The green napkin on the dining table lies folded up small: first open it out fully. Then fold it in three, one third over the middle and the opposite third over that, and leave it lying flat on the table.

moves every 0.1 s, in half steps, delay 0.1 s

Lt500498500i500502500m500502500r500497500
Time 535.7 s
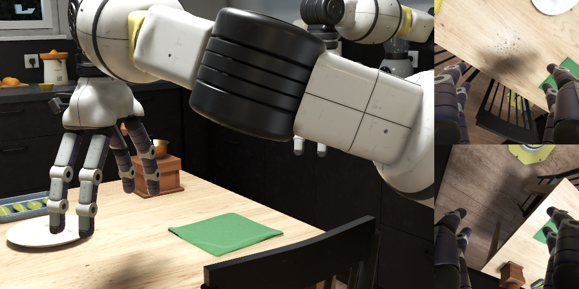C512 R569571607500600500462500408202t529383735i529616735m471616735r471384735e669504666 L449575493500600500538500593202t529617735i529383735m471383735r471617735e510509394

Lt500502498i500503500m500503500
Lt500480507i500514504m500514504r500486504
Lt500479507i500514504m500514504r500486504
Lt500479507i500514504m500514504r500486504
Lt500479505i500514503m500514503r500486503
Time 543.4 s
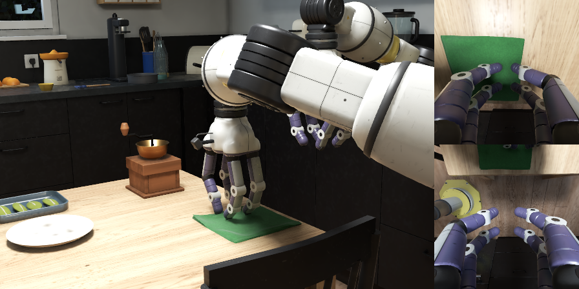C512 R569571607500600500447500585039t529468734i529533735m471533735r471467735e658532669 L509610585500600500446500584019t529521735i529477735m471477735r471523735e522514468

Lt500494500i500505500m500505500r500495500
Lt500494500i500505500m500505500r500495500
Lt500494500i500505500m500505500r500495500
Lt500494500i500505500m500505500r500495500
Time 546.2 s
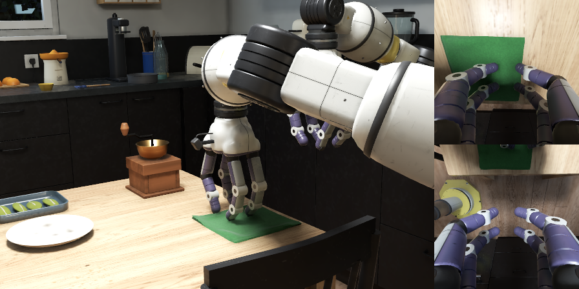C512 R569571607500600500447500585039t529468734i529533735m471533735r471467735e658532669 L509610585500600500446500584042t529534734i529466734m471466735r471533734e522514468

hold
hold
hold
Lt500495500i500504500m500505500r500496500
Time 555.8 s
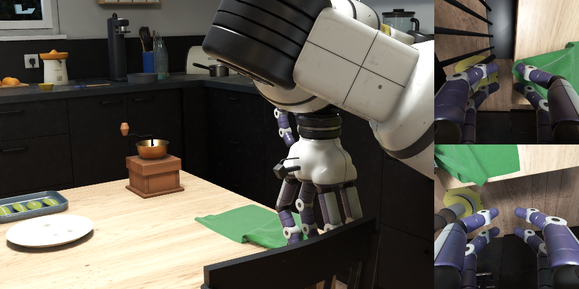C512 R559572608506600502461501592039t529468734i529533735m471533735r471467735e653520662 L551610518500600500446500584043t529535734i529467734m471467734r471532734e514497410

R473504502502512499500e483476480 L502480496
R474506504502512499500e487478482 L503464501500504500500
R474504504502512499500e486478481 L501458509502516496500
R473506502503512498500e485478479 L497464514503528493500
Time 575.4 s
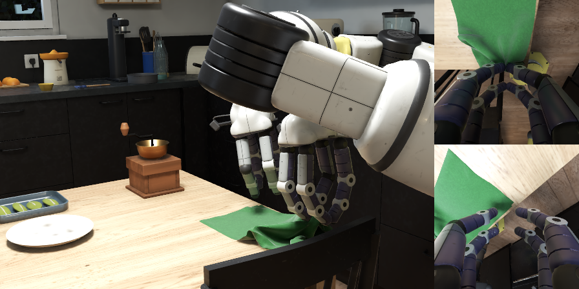C512 R532598598519598497522499598043t529466734i529535735m471534735r471466735e627518637 L554596531507599488585500552000t530510736i529486735m471490736r471510736e512507429

R508474568502502511500
R505484555501502509500
R501492529500500504500
R502496511
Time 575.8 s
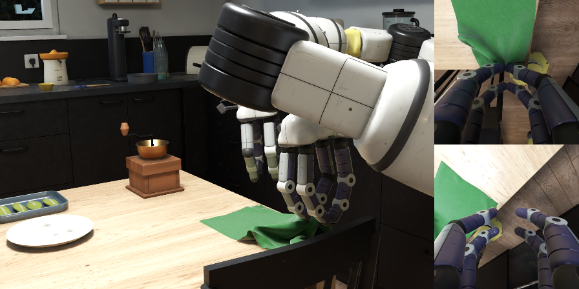C512 R533593611510599497522500597043t529466734i529534735m471534735r471466735e637515647 L554596531507599488585500552000t530510736i529486735m471490736r471510736e512507429

hold
hold
hold
L490484492
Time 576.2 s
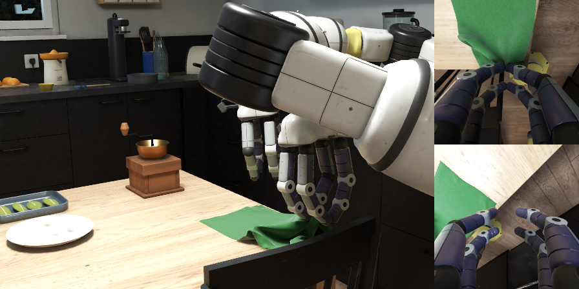C512 R533592612510599498522500598043t529466734i529534735m471534735r471466735e637514647 L554596531507599488585500552000t530510736i529486735m471490736r471510736e512507429

L481468484
L470454474t500485493i500520491m500522490r500478490e502480461
L460454466e503478451
L445452456501500502500t500483492i500524490m500525488r500475488
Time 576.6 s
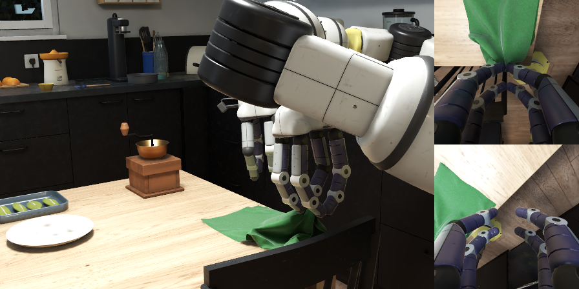C512 R533592612510599498522500598043t529466734i529534735m471534735r471466735e637514647 L549589527507599489585500552000t530510736i529486735m471490736r471510736e512504424

L434458449t500481491i500527488m500528486r500472486
L426468444t500479489i500530486m500531484r500469484
L422482440500500500500t500476488i500533484m500534482r500466482
L416500439499500503500t500474487i500536482m500537480r500463480e496516432
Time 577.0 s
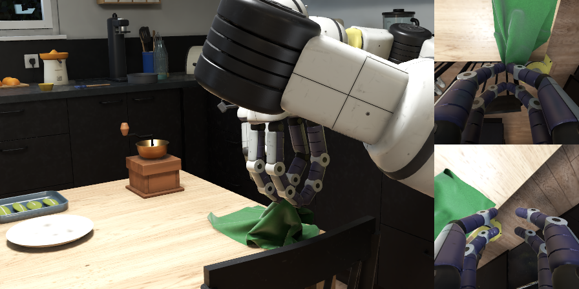C512 R533592612510599498522500598043t529466734i529534735m471534735r471466735e637514647 L535580516507599491586499552000t530510736i529486735m471491736r471510736e511504409

L414514440499500503500e498516436
L422528444
L423542446499500503500
L428558455
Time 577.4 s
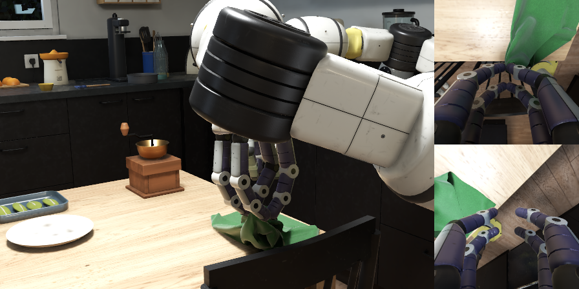C512 R533592612510599498522500598043t529466734i529534735m471534735r471466735e637514647 L517584503507599492586498552000t530510736i529486735m471491736r471509736e510509394

L439566462
L452568471499500505500e497528472
L464564480e498522478
L477554488500500504500e498518485
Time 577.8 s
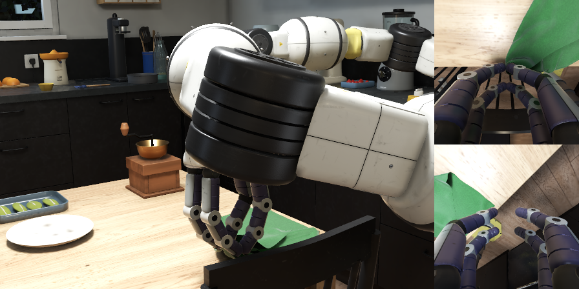C512 R533593611510599498522500598043t529466734i529534735m471534735r471466735e637514647 L504598495506599492585499552000t530510736i529486735m471491736r471509736e509518385

L483546491e497518488
L491526496
L499508498
hold
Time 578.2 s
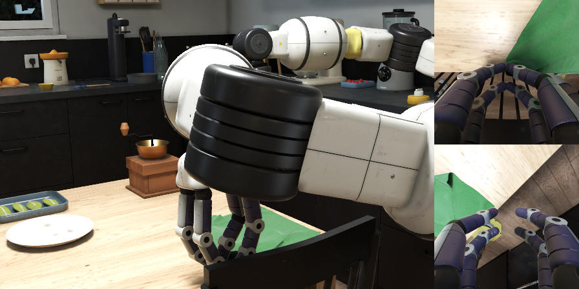C512 R533592612510599498522500598043t529466734i529534735m471534735r471466735e637514647 L501606493505600492585500552000t530510736i529486735m471491736r471509736e508522383

L500500500501500502500t500479490i500529487m500530485r500470485
Lt500485493i500521491m500522490r500478490
Lt500487494i500519493m500520491r500480491
hold
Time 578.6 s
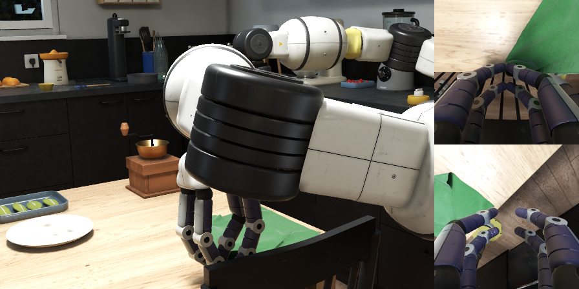C512 R533592612510599498522500598043t529466734i529534735m471534735r471466735e637514647 L501606493504600492585500552000t530510736i529486735m471490736r471510736e508522382

Lt500486494
hold
Lt500490495i500514494m500515493r500485493
Lt500504497i500500497m500499496r500501496
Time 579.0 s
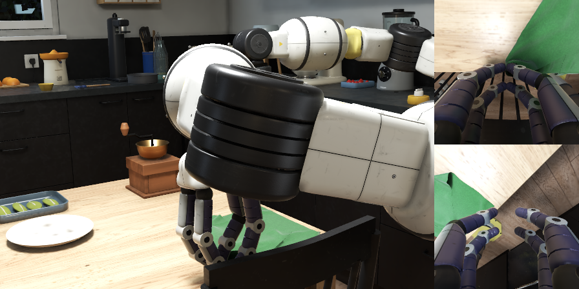C512 R533592612510599498522500598043t529466734i529534735m471534735r471466735e637514647 L501606493504600492585500552000t530510736i529486735m471490736r471510736e508522382

Lt500518499i500486499m500482498r500518498
Lt500521500i500481500m500478499r500522499
Lt500518501i500482501
Lt500507500
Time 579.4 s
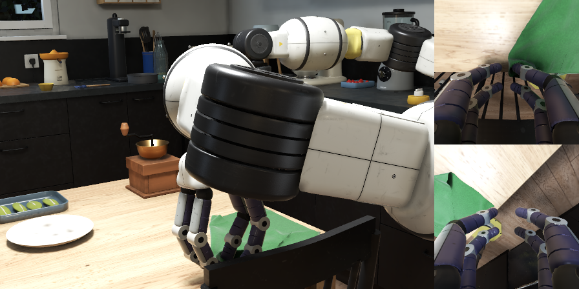C512 R533592612510599498522500598043t529466734i529534735m471534735r471466735e637514647 L501606493504600492585500552035t530531735i529470734m471471735r471529734e508522382

Li500497500
hold
Lm500499500
hold
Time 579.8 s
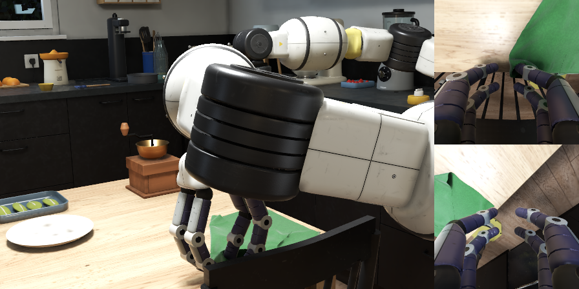C512 R533592612510599498522500598043t529466734i529534735m471534735r471466735e637514647 L501606493504600492585500552040t530533735i529467734m471468735r471532735e508522382

hold
hold
L501488502
L503470505
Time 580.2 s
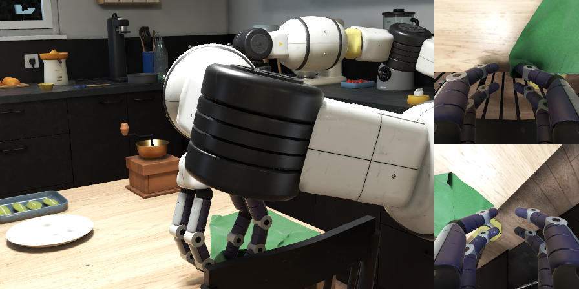C512 R533592612510599498522500598043t529466734i529534735m471534735r471466735e637514647 L501606493504600492585500552040t530533735i529467734m471467735r471532735e508522382

L509456515499502498500
L518452526496506498500
L529456543493510497500
L538460559492512498500e498466578
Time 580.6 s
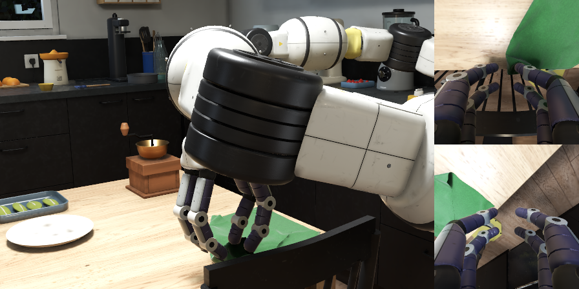C512 R533592612511599498522500598043t529466734i529534735m471534735r471466735e637514647 L504596498505599491587500549040t530533735i529467734m471467735r471532735e508518386

L545470571491512496500e499468594
L549482578491514496500e499478603
L550496579491516496500e503484606
L553504580491516496500e506490606
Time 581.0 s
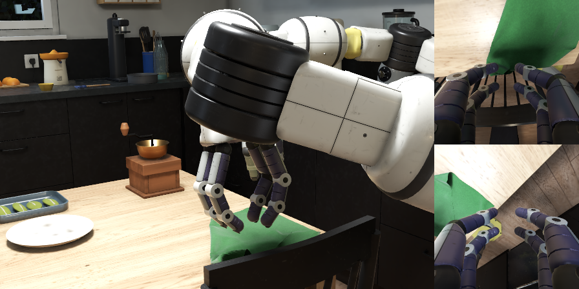C512 R533592612511599498522500598043t529466734i529534735m471534735r471466735e637514647 L514591513507598484592500540040t530533735i529467734m471467735r471532735e508512405

L554506582493514497500e509494607
L553512580493514497500e512500605
L549516573493514497500e516502596
L546520568495514499500
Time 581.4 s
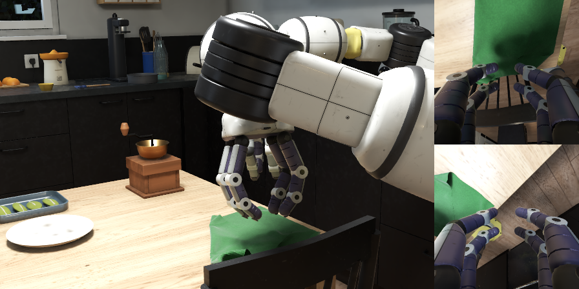C512 R533592612511599498522500598043t529466734i529534735m471534735r471466735e637514647 L526592530508597476595500530040t530533735i529467734m471467735r471532735e510511429

L538516559496512500500
L532514549497508499500
L520510533499506498500
hold
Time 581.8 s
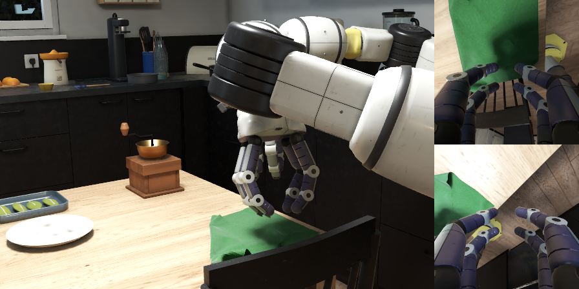C512 R533592612511599498522500598043t529466734i529534735m471534735r471466735e637514647 L534595542507595471598500522040t530533735i529467734m471467735r471532735e514512448

L500500500503500501500
hold
L500500500
L500512500
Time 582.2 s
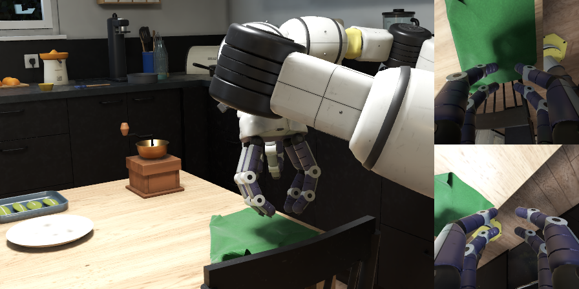C512 R533592612510599498522500598043t529466734i529534735m471534735r471466735e637514647 L534596542506596471598500521040t530533735i529467734m471467735r471532735e515513450

L502528499
L502540499
L502538499
L502534499e496510498
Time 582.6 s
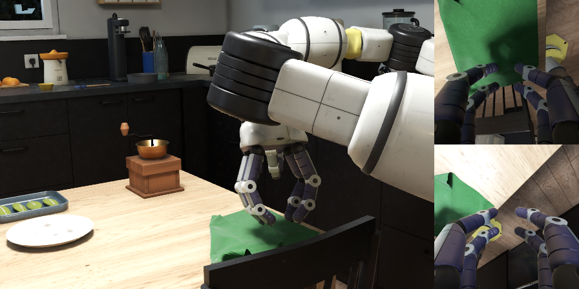C512 R533593612510599498522500598043t529466734i529534735m471534735r471466735e637514647 L534602542506595471598500521040t530533735i529467734m471467735r471532735e514515450

L500530500
L500524500
L500518500
L500510500
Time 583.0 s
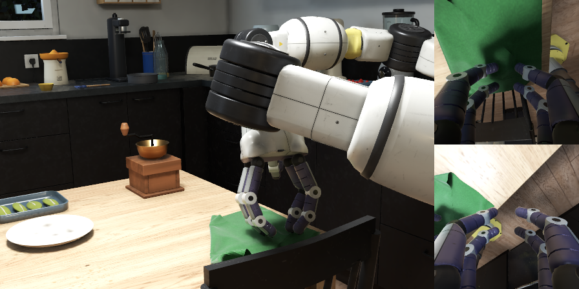C512 R533592612510599498522500598043t529466734i529534735m471534735r471466735e637514647 L534608542506595471598500521040t530533735i529467734m471467735r471532735e513518450

hold
hold
L497502499t500495500i500504500m500505500r500495500
L495500499
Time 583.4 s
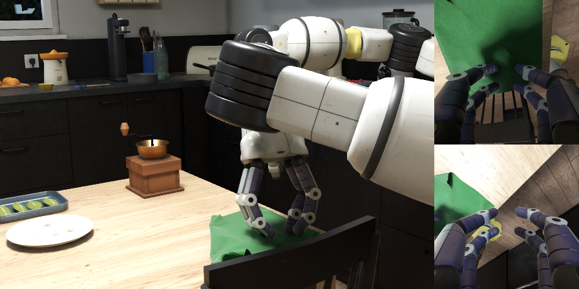C512 R533592612510599498522500598043t529466734i529534735m471534735r471466735e637514647 L534608542506596472598500521040t529533734i529467734m471467735r471532735e513518450

L493500500t500495500i500504500m500505500r500495500
L493500500t500495500i500504500m500506500r500495500
L495500499t500495500i500504500m500505500r500495500
L495500499t500495500i500504500m500506500r500495500
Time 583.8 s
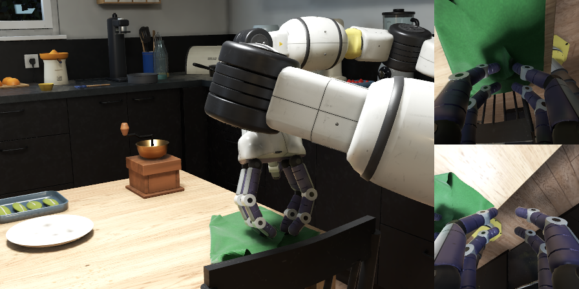C512 R533592612510599498522500598043t529466734i529534735m471534735r471466735e637514647 L533608542507596471598500522028t529526734i529472734m471474735r471526735e513519449

L495500499t500495500i500504500m500506500r500495500
L492500498t500495500i500504500m500506500r500495500
L492500498t500495500i500504500m500506500r500495500
L495500499t500495500i500504500m500506500r500495500
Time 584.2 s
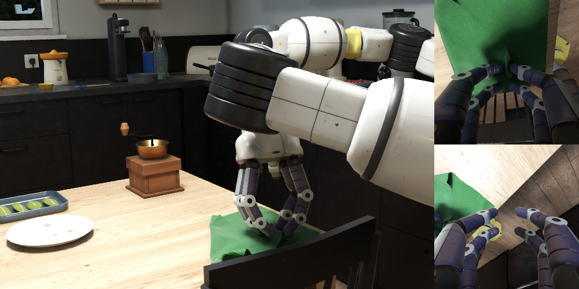C512 R533592612510599498522500598043t529466734i529534735m471534735r471466735e637514647 L531608542507596471598500521016t529519734i529477734m471481735r471520735e512519449

L495500499t500495500i500504500m500506500r500495500
L495500499t500495500i500504500m500506500r500495500
L493500500t500495500i500504501m500506500r500495500
L493500500t500495500i500504500m500506500r500495500
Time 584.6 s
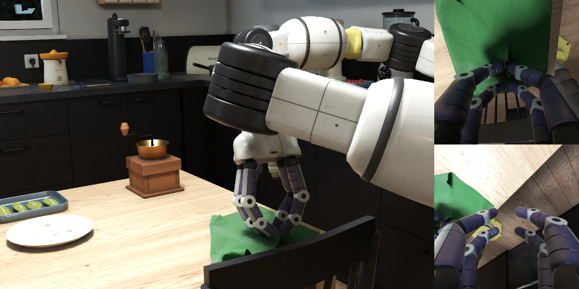C512 R533592612510599498522500598043t529466734i529534735m471534735r471466735e637514647 L530608541507596471598500521006t529513734i529482734m471488735r471514735e512519448

Lt500495500i500505500m500506500r500494500
L499500498t500495500i500505500r500494499
Lt500495500i500505500r500492499
Lt500495498i500507497m500511496r500490496
